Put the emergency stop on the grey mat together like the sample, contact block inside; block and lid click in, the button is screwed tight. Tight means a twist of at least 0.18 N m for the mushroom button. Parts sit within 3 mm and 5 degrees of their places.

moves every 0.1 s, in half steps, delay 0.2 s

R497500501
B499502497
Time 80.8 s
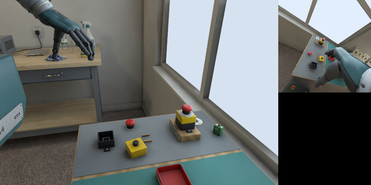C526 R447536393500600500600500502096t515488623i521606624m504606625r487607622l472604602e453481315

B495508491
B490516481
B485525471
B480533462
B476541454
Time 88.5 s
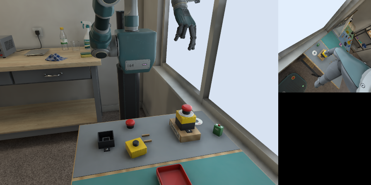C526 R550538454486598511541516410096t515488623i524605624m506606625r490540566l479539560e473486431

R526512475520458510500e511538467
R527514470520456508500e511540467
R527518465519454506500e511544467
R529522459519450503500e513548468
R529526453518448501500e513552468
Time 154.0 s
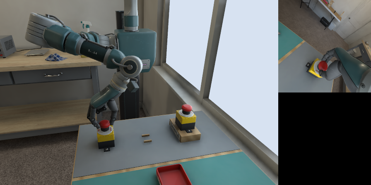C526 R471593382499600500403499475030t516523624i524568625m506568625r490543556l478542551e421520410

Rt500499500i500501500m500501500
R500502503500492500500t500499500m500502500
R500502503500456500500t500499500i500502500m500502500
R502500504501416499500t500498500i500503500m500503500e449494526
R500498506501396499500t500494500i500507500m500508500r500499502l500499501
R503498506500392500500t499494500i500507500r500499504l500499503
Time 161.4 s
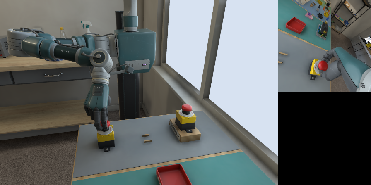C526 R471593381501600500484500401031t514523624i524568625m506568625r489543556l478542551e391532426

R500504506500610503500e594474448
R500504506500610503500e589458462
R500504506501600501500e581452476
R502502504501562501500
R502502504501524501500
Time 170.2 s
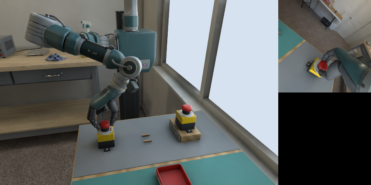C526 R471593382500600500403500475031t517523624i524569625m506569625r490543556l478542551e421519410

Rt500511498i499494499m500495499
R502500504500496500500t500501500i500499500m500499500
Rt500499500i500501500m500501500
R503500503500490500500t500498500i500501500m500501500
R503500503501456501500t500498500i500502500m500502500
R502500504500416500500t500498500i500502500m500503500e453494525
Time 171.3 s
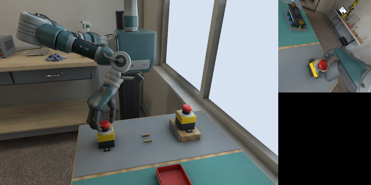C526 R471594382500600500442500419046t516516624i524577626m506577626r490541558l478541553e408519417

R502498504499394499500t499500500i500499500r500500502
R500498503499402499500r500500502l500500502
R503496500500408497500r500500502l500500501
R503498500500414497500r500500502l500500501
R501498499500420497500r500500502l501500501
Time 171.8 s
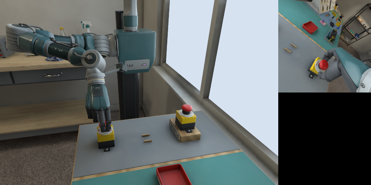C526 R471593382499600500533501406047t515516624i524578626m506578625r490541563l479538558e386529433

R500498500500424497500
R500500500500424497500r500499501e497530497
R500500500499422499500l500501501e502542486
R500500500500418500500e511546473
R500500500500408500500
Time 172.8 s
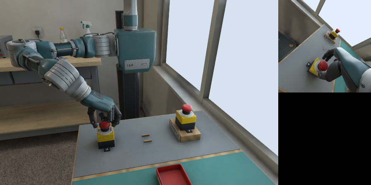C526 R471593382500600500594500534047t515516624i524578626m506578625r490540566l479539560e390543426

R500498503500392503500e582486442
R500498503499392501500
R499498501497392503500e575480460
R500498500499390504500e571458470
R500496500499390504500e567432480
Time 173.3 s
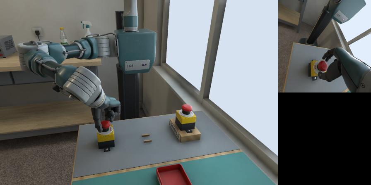C526 R471593382501600500524500597047t515516624i524578626m506578625r490540566l479539560e409542411

R499496501499398501500e552442488
R499498501499434501500
hold
hold
hold
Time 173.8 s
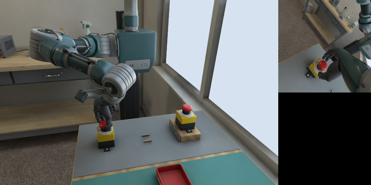C526 R471593382501600500441500581047t515516624i524578626m506578625r490540566l479539560e422531406

Rt500503500i500497500m500497500
Rt500505500i500495500m500495500
Ri500495500
Rt500505500i500494500m500495500
Rt500504500i500494500m500495500
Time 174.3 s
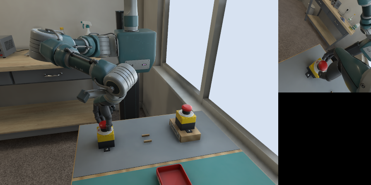C526 R471593382500600500440500580041t515519625i524575626m506575625r490540566l479539560e422531406

Rt500504500i500494500m500495500
Rt500499500i500499500m500495500
Rt500505499i500497499m500498499
Rt501513497i499494498m500496498r500501498l500500498
Rt501521495i499490498m500493497r500500497l501500497
R501500501500506500500t502521495i499490498m500491497
R500502503500544500500i499489497r500500497l501501497
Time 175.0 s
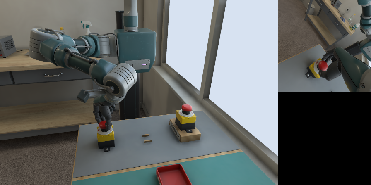C526 R471593382500600500440500580033t515522624i524569625m506569625r490540565l479539560e422531406

R500506503499586501500t502520495m500490497r500500497e469514510
R500506503499608501500i498489497l500500498e454512518
R502506504500614500500r500500497l500500498e442510525
R502506504500614500500
R500506503500614500500t503521495r500501497l500501498e423510543
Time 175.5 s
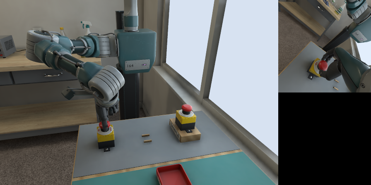C526 R471593382500600499476501597031t514523624i524569625m506569625r490540561l479540556e417532408

R502506504499614499500
R502508504499614499500r500501498l500501498e416504562
R502508504499612499500e424498566
R502506504500612500500e431500567
R502506504500606500500t504521494m500491497r500501499l500501499
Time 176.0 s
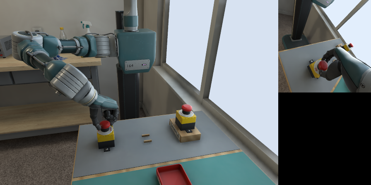C526 R471593382499600499571501571031t514523624i524568625m506569625r490541558l478541553e398533420

R502506504500598497500e453496557
R503506506499588499500
R503506506500580500500t504521495r499501499
R505506507500574500500
R503506508500572500500e491508513
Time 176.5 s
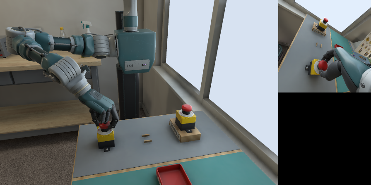C526 R471593382499600500597501477031t515523624i524568625m506569625r490542556l478542551e384531435

R503506508500572500500e490528505
R503506508501574501500e501530490
R505506507500580503500
R505506507500588503500
R503506506499590501500
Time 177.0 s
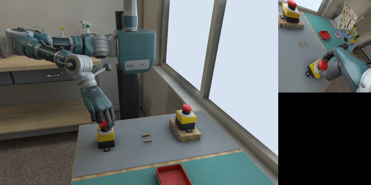C526 R471593381500600500562500422031t514523624i524568625m506569625r489543556l478542551e382533437

R503506506499584501500
R503506506500578503500e557474446
R503506506501574501500t506521495r500501500
R503506506500574503500
R502506504500572503500e564484453
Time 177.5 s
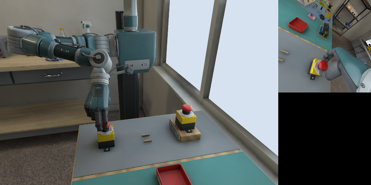C526 R471594381500600500492500400031t513523624i524569625m506569625r489543556l478542551e393529425

R502506504500566503500t509520495
R500506506501542501500
Rt512520495m499488497
R499504507501504501500
hold
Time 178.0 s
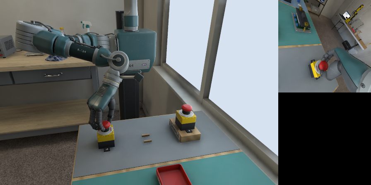C526 R472594381500600499440499420030t512524624i525568625m507571625r490543556l478542551e407525416

Rt508514497i498493499m499491498
Rt502504499i499498499m500497499
R499506507501500501500t499499500i500501500m500501500
Rt499499500i500501500m500501500
R500504506t500498500i500502500m500502500
R502496504t500498500i500502500m500502500
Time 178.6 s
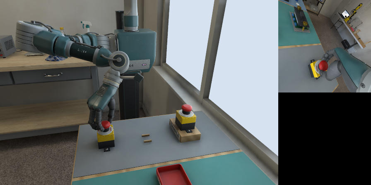C526 R471594382500600499440499420033t513522624i525570625m507572626r490543556l478542551e407525415

R500484503t500494500i499506500m500506500r500499502l500499501
R501464501496500499500t501489500i499513500m500511500r500498504l501498503
R504448496487500496500t502485500i499516500m500515500r501497505l501498506
R506432487473500494500t502488500i499513500r500499506l501499503e489474517
R506422478460500493500e490470520
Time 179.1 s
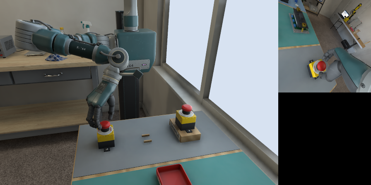C526 R471589382500600498439499420051t513514624i525580626m507581626r490542558l478541553e406524416

R507416474450500492500r500500504l500500502
R507422474450500492500r500500502l500500502
R506440481461500492500r500500502
R505460488474500496500r500500502l500500502
R503482494486500498500
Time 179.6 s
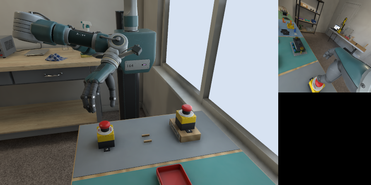C526 R473569374507592461439474426070t515505624i524590626m507589626r490541565l478540557e404518420

R503494500
Rl501499501
hold
hold
hold
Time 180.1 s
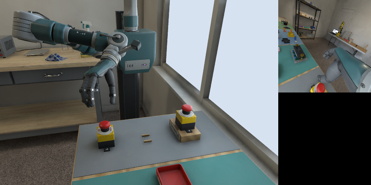C526 R473566372509588454438468428070t515504624i524590626m507589626r490541566l478539559e403518421

hold
hold
hold
hold
hold
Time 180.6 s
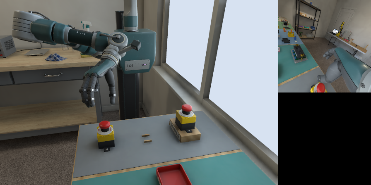C526 R473566372509588454438468428070t515504624i524590626m507589626r490540566l479539560e403518421

done
